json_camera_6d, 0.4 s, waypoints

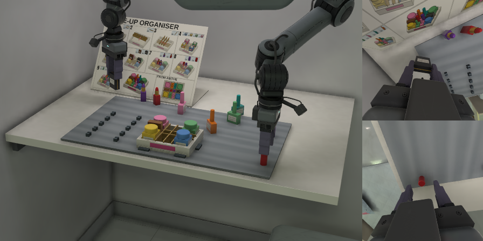R 244 72 1593, -3 91 40, 32 -37 87, 56. L -240 -169 2005, -3 91 41, 57 35 -74, 43. Base. Camera 767, 3 -92 -40
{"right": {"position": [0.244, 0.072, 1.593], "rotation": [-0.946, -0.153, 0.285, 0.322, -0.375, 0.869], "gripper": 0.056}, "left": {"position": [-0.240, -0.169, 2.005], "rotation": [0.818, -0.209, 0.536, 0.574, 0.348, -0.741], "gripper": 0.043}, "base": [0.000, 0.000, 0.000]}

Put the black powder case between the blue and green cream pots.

{"right": {"position": [0.244, 0.072, 1.593], "rotation": [-0.948, -0.151, 0.280, 0.317, -0.376, 0.871], "gripper": 0.056}, "left": {"position": [-0.210, -0.190, 1.949], "rotation": [0.810, -0.209, 0.548, 0.586, 0.343, -0.735], "gripper": 0.033}, "base": [0.000, 0.000, 0.000]}
